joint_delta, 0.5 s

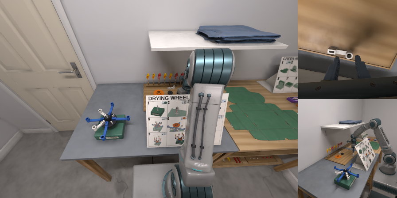R joints 3 25 -15 104 8 52 -40, 535 -128 74, 1 -1 -100, 31 -95 1, 33. Torso joints 460. Base. Camera 6 146 616, 72 -4 -69, -5 -100 0

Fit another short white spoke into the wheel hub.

R507504501505502491491500 B500500500
